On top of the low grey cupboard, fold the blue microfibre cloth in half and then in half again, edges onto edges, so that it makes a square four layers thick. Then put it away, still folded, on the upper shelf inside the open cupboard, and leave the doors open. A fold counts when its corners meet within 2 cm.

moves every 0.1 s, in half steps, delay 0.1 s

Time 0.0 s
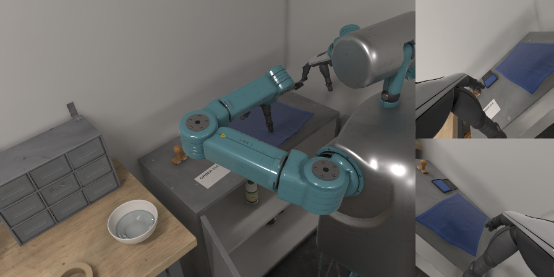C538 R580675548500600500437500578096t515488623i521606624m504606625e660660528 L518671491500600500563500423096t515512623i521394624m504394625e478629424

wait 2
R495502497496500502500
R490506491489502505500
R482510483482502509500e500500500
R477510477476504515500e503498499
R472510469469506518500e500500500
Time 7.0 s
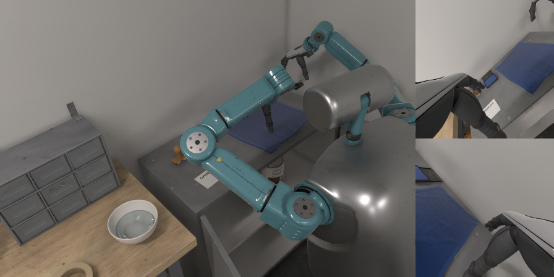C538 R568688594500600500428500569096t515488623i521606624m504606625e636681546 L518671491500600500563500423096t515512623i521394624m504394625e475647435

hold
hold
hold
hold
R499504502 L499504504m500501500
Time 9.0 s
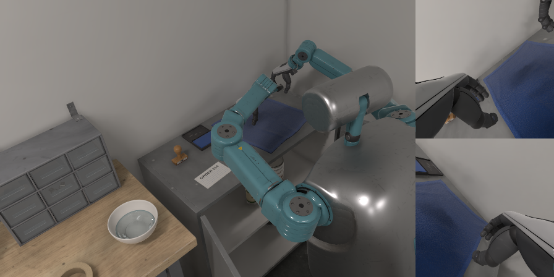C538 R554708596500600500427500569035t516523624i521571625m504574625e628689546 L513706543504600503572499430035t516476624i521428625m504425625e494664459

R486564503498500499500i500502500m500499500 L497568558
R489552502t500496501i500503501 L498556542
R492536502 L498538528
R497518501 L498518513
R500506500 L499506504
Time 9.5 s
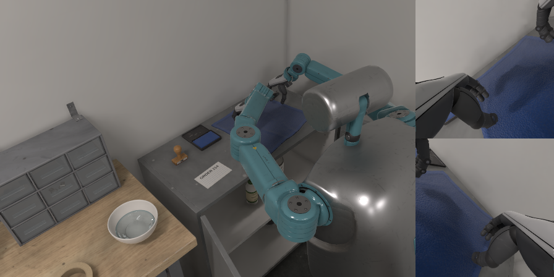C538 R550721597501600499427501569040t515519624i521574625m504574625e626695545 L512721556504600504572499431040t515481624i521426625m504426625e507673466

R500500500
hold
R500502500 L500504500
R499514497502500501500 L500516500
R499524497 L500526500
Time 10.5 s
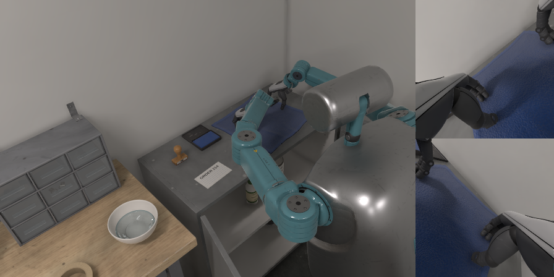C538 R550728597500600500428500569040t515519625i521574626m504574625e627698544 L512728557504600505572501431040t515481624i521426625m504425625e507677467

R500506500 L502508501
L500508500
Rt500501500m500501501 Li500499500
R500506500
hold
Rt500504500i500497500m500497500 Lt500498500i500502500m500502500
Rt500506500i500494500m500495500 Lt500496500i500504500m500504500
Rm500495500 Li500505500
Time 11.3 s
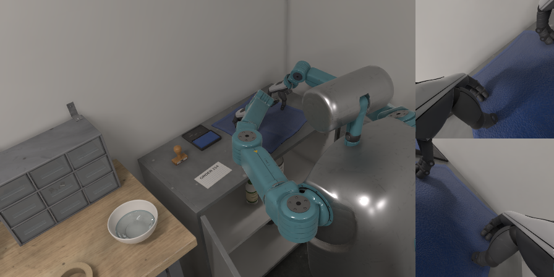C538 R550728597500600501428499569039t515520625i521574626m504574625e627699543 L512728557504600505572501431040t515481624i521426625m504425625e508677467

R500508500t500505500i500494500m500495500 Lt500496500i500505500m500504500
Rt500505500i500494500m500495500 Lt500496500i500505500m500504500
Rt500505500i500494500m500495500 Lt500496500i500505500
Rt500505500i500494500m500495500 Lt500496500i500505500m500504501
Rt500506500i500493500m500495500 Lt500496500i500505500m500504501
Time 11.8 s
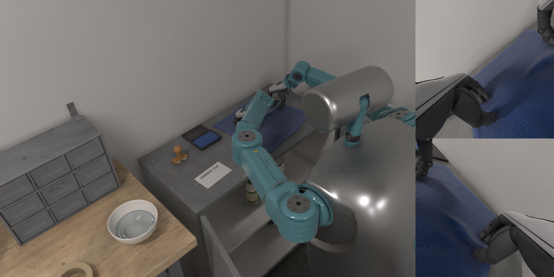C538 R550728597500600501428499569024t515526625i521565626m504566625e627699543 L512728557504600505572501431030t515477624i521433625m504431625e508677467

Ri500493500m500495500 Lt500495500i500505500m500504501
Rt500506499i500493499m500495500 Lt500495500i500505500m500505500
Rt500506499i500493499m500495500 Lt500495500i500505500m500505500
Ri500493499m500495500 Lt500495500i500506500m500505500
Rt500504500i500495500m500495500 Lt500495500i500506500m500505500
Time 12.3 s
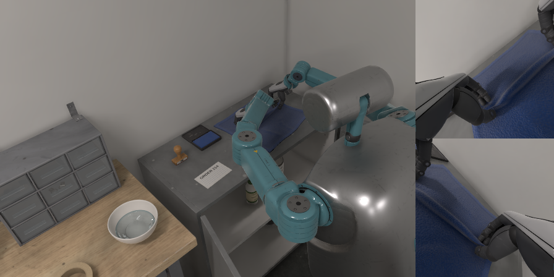C538 R550728597500600501428499569009t515533624i521556625m504558625e627699543 L512728557504600505572501431018t515472625i521440626m504438625e508677467

R502510501t500504500i500494500m500496500 Lt500495500i500506500m500505500
Rt500505500i500494499m500495500 Lt500494500i500506500m500505501
Rt500502500i500493498m500495500 Lt499494499i500507499m500504500
R502510501i500497499m500495500 Lt499493500i500507499m500505500
Rm500494499 Lt499493499i500506498m500506499
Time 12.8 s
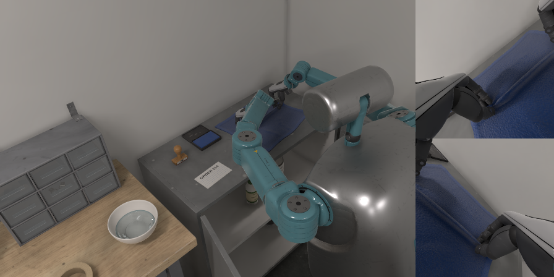C538 R550728597499600501427499569003t515534625i521552626m504553626e627699543 L512728557504600505572501431006t516467625i521447626m504445626e508677467

R502510501t501512497i499493497m500497498 Lt499497499i500502499m500505500
Rt503528489i498482492m500492495 Lm500506500
R502508501t505541479i497473486m501488492 Lt500494498i500503499m500501499
Rt506543476i497471484m501486492 L500508500t501478493i499512495m500505497
R501508503 L500508500498500499500t503463485i497521490m500509494
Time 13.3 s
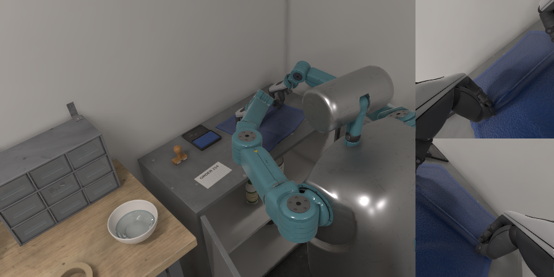C538 R550728597500600500427499569000t515536625i520551626m504550625e627699543 L512728557504600505572501431004t515469625i521451625m504450626e508677467

Lt505453475i495527484m501513492
Rt506543476i497471484
L500508500t506454475i495527484m502512493
hold
Rm500486492
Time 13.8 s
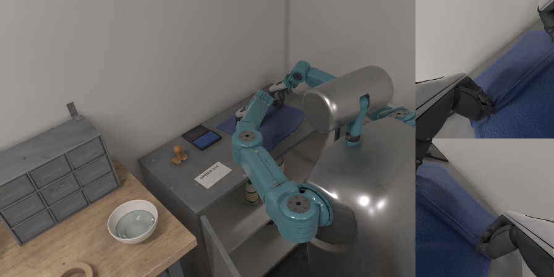C538 R550728597500600500428499569000t515536625i521550626m505550625e627699544 L512728557504600505572500431000t516466625i522451625m503451624e508677467

Li495529483
R500504500 L499502502
R497484501500502500500 L495482504501500503500
R493458503502502501500 L491458503502502504500
R491428503503504502500 L485430504506504506500
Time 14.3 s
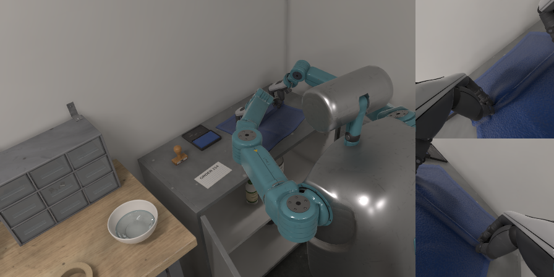C538 R550726597500600501428499569000t515536625i521550626m504550625e627698544 L512726557503600505572501431000t516465625i522451625m506451625e508677467

R487414501504504505500 L481414507507504507500
R484410502506506506500 L476410510509506508500
R479412503506506506500 L468412512512506511500
R473414504507508507500 L462414513515508513500e483460489
R473418504507510507500 L461420515515510513500e485462487
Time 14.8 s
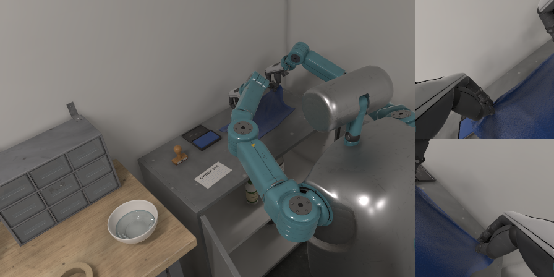C538 R545703598495600505432493573000t515536625i521550626m504550625e622689546 L505703560496599514568513428000t516465625i522451625m506451625e505667465

R478436504507508507500 L467436514514508512500e488472489
R483456503506506506500 L476456510510506509500
R492480502 L487478505
R497492501i496471483
hold
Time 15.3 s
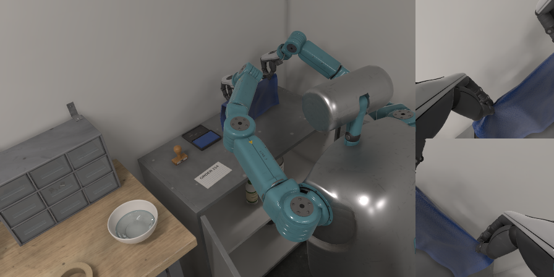C538 R540690599490599510436486576000t515536625i521550626m504550625e616682546 L498690563489597523562525426000t516465625i522451625m506451625e502660463

hold
R500502500
hold
R500502500 L500502500
hold
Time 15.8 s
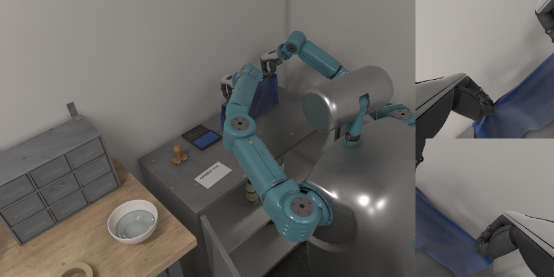C538 R540690598490599510436486576000t515536625i522550626m504550625e615682546 L498690563489597523563525426000t516465625i522451625m506451625e502660463

L500502500
hold
hold
hold
hold
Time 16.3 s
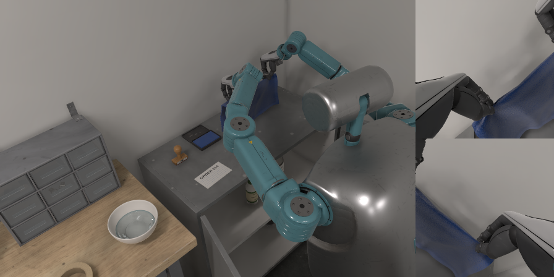C538 R540690598490599510436486576000t515536625i522550626m504550625e616683546 L498690563489597523563525426000t516465625i522451625m506451625e502660463

hold
hold
hold
hold
hold
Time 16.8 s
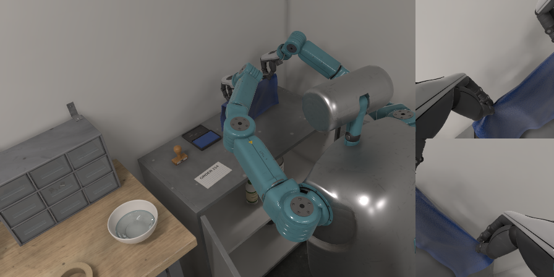C538 R540690598490599510436486576000t515536625i522550626m504550625e616683546 L498690563489597523563525426000t516465625i522451625m506451625e502660463

hold
hold
hold
R509514490501500498500 L509512490
R520526477501500496500 L520526477
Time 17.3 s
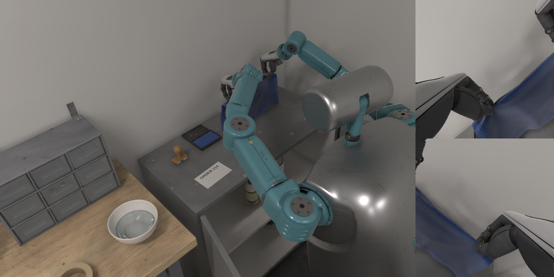C538 R540690598490599510436486576000t515536625i522550626m504550625e616683546 L498690563489597523563525426000t516465625i522451625m506451625e502660463

R527534467 L528536466499500502500
R530536462499500494500 L531538461
R535540459499500494500 L536538457
R537538455499500494500e553518497 L539540454497500501500e477502487
R540540452498502492500 L540540452
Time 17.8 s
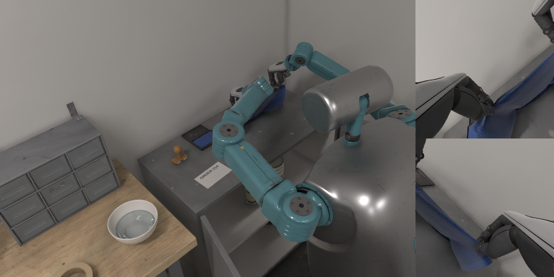C538 R549700589495599511436488576000t515536625i522550626m504550625e626690546 L507700553488596523562526426000t516465625i522451625m506451625e494663459

R540540452498502492500 L540540452496498502500
R537544455498500492500 L537544455
R538544458498500492500 L539544456
R536544457498500492500 L537544455497500501500
R536546457498500492500 L537546455496500502500e501510503
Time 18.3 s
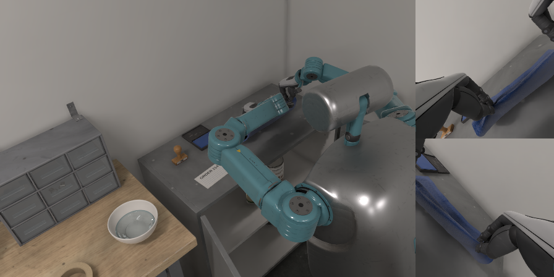C538 R559711576502599510436493576000t515536625i522550626m504550625e639694543 L517711540486597522562525426000t516465625i522451625m506451625e490666457

R536546457498500492500 L536546457
R536544457498500492500 L536544457497500501500
R532540459497500493500 L534540460497500501500
R530536462497500493500 L532534464
R526526469499500494500 L526526469499498502500
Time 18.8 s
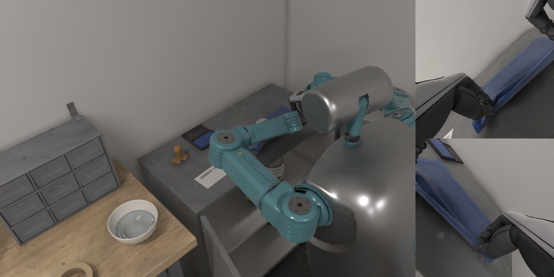C538 R569723565508599509436498577000t515536625i522550626m504550625e650698540 L527723529485597520562525426000t516465625i522451625m506451625e491670458

R521518476 L520520475497498501500e510504507
R511510488 L512510486497500501500
hold
R500500500
hold
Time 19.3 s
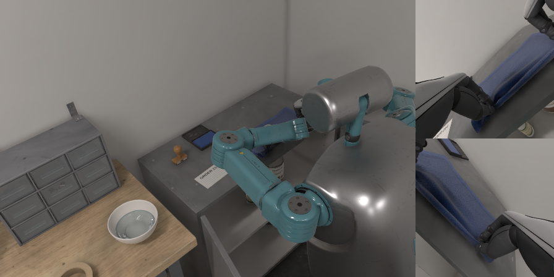C538 R572726560510599509436499576000t515536625i522550626m504550625e654698538 L531726525484597519562525426000t516465625i522451625m506451625e492672459

Rt506542477i496472484m501487492 Lt505456477i495528484
Rt503529487i497483492m500496496 Lt503469486i497516492m499503497
R499498502t501502498i499507500m500514500 L500498500t500497497i499492500m498486500
R500496500t500481500i499522501m501523501 L500496500t499518500i500476501m499476501
R500490500t500477500i500527499m501521500 L500490500t499522499i499472499m500478500
R500472500500492500500t500476500i499525498m500519500 L500472500500508500500t499523500i499474498m500481500
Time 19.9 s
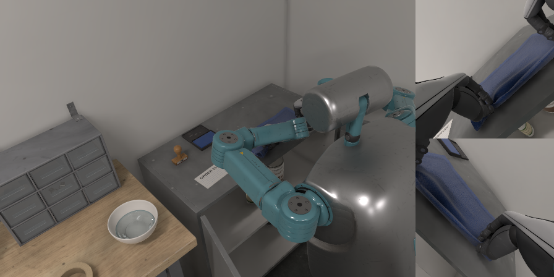C538 R572726560510599509436499576008t515535624i522557626m504560625e654698538 L531726525484597519562524426008t516465624i522443626m504439625e492672459

R499458502498484499500t500490500i500511499m500510500 L500456500498516499500t500510500i499489499m500491500
R494454506499476502500t500498500i499502500m500505500 L499454502497524498500t500502500i500498500m500496500
R487462508498468503500t500502500e503478502 L501462506495532497500
R482476509496466502500 L500476507495534497500t500498500
R481488511497464501500 L500488507495536497500i500501500
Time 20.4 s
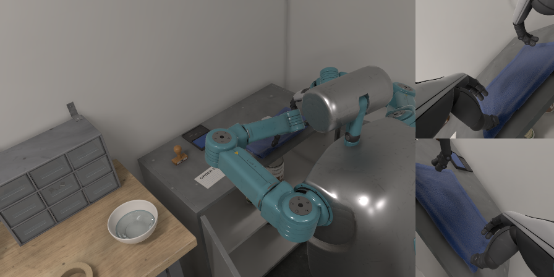C538 R571716561508599510423500564048t515515624i521578625m504577625e654694539 L531716525489598519549522416048t515485624i521422625m504422625e487666455

R479496513499464502500 L502496508495536497500e474496478
R478496512499464502500 L503496509497536498500
R478496512496464502500 L502496508496536499500
R479494513497464501500 L502496508494534498500
R479496513497464501500 L502496508494534498500
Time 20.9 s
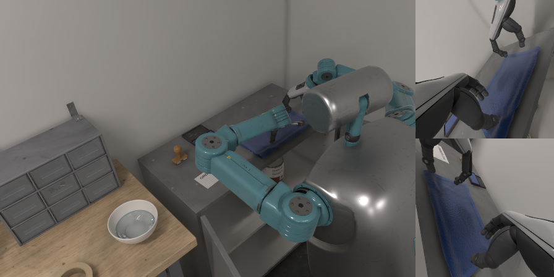C538 R565714564503600509406500535046t515516624i521577625m504577625e652694540 L532714527496599517518517403046t515484624i521422625m504422625e480666449

R479496513497464501500 L503496507494536498500
R478496512497464501500 L504498508493536500500
R476496510497466501500 L505496511494536501500e499496497
R472498505497466501500 L510498514494536501500e503498502
R468500500498464499500 L510498517494536501500e509506511
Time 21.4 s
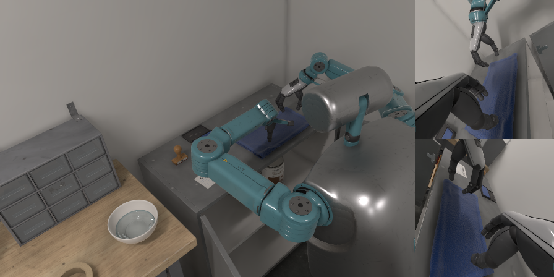C538 R560713567501600507400500506046t515516624i521577625m504577625e643694543 L533714529501599511489511401046t515484624i521422625m504422625e478666447

R463504497498464499500 L515502520494536501500e515510517
R460502495497464498500 L519502522496536502500
R458502491497464498500 L523504523496536502500
R456504490498464499500 L523506523496536502500
R456506490498466499500 L523506523495536504500
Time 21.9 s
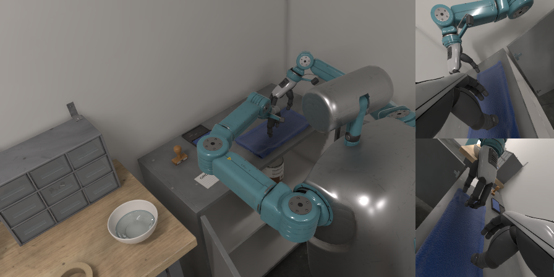C538 R549713566500600504405501469046t515516624i521577625m504577625e628694545 L538714535503600505454506411046t515484624i521422625m504422625e483669452

R456506487498466499500 L525506524495536504500
R452514485498466499500 L527514528498534503500
R453526483498468499500 L529524529498530503500
R462532484498478499500 L525530524498524503500
R473528489500486500500 L520530516501516503500
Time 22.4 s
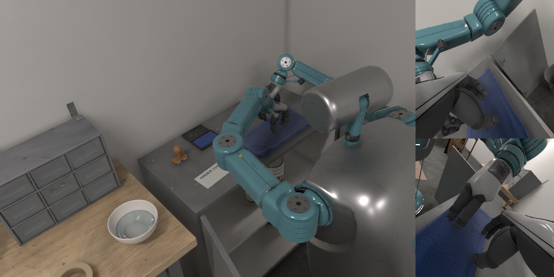C538 R538716563500600502418501443046t515516624i521577625m504577625e610692544 L544716541501600501430502428046t515484624i521422625m504422625e496675461

R486518493 L510518509
L502506504
R500500500
hold
hold
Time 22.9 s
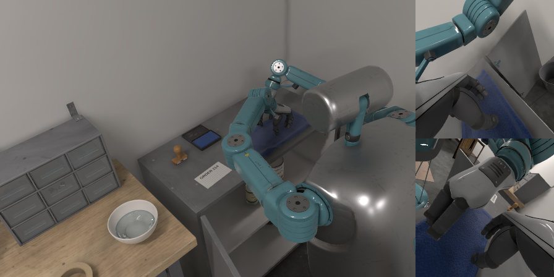C538 R533721561500600501424501435046t515516624i521577625m504577625e606693542 L547721544500600500424500435046t515484624i521422625m504422625e501678464

hold
hold
R500498500 L500498500
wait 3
R498510499498500499500 L500510500
R499528497497502501500 L499528497497502501500
R499538497 L499538497497504501500
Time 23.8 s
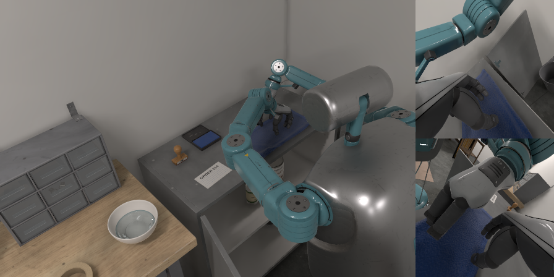C538 R533722561500600501424501436046t515516624i521577625m504577625e606693542 L547722544500600501424500435046t515484624i521422625m504422625e501678464

R500534500 L501532498
R500518500 L498522499
R500508500 L498516499
R500508500
Lm500500501
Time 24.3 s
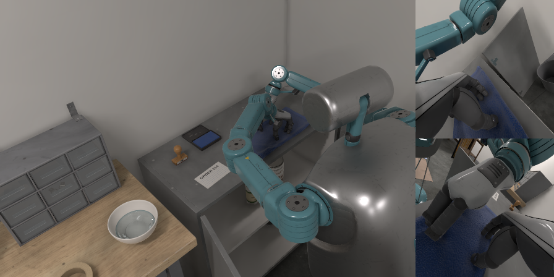C538 R533727560499600500423500436046t515516624i521577625m504577625e607696542 L547728543500600500423500437046t515483624i521422625m504422625e501682464

R500508500i501500500m499500501 L498510499
hold
Li500500501
R502508501499500497500m500501501
Ri500501500
Rt500501500
Rt500505500i500495500m500495500 Lt500496500i500506499m500505500
L498510499
Rm500494500 L498508499t500495500i500506500m500505500
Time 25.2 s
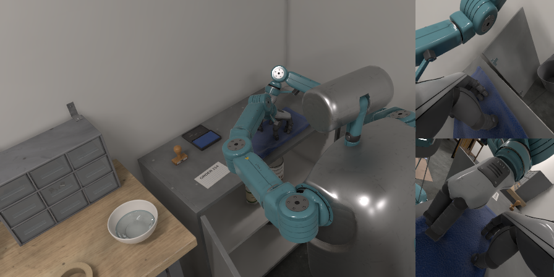C538 R533728560499600500423500436045t515516624i521577625m504576626e606696542 L547728543500600500423500436045t515483624i521423626m504423625e501682464

Rt500504500i500495500m500495500 Li500504500m500505500
Rt500504500i500495500m500495500 Lt501496500i500504500m500504500
Rt500504500i500495500m500495500 Lt501496500i500505500m500505500
Rt500504500i500495500m500495500 Lt500496500i500505500m500504500
R501510503t500505500i500495500m500495500 Lt500496500i500505500m500504500
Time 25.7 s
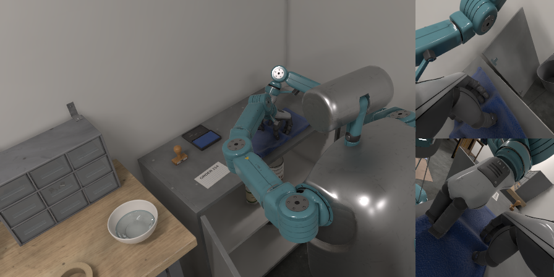C538 R533728560500600500423500436033t515521624i521569625m504568625e606696542 L547728543500600500423500437034t515479624i521430625m504430625e501682464

Rt500505500i500495500m500495500 Lt500495500i500505500m500504500
Rt500505500i500495500m500495500 Li500505500m500504500
Rt500505500i500495500m500496500 Lt501495500i500505500m500504500
Rt500505500i500495500m500496500 Lt501495500i500505500m500504501
Rt500506500i500495500m500496500 Lt501495500i500506500m500504501
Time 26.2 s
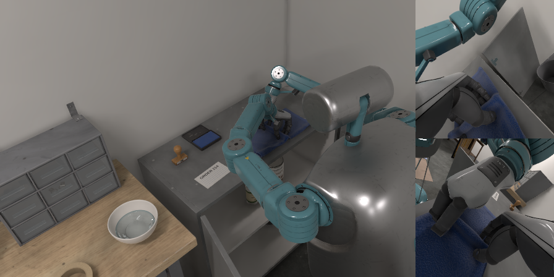C538 R533728560500600500423500436021t515526625i521562625m504561625e606696542 L547728543500600500423500437023t515475624i521437626m504436625e501682464

R501508503t500506500i500494500m500496501 Lt500495500i500506500m500504500
Rt500506500i500494500m500496501 Lt500495500i500506500m500505500
Rt500507499i500494499m500495500 Lt500494500i500506500m500505500
R500510500t499508499i500493499m500494499 Lt500494499i500507499m500505500
Rt499504499i500493499m500494499 Lt501493500i500507499m500505500
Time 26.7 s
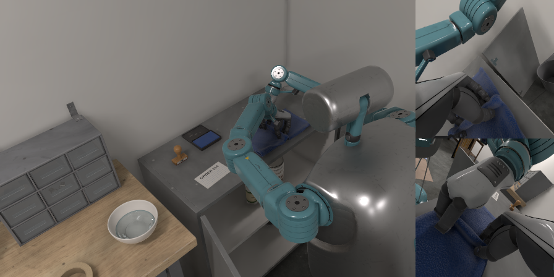C538 R533727560500600500423500436010t516531625i521556626m504556626e606696542 L547727543500600500423500437012t515470625i521444626m504442625e501682464

Rt500503499m500494500 Lt501497500i500508499m500506500
Ri500499499 Li500502499
R502510504t500512497i499493497m500497498 Lm500507499
Rt502528490i498483493m501493495 Lt502478493i499513495m500506496
Rt505542481i497474487m501488492 L497508501t504463485i498522490m501511494
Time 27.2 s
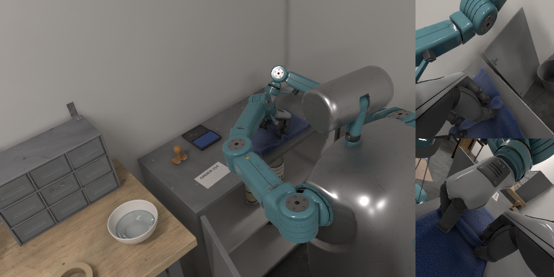C538 R532727560500600500423500436008t515530625i521553626m504551626e606696542 L547727543500600500423500437008t515471626i521449626m504447626e501682464

R501508503t506544477i497471484m501486492 Lt506451475i496529484m501514491
hold
Rt505543477 L498508499
Ri497471484m501486492 Lt506454475
Rt506544477 Lt506454475
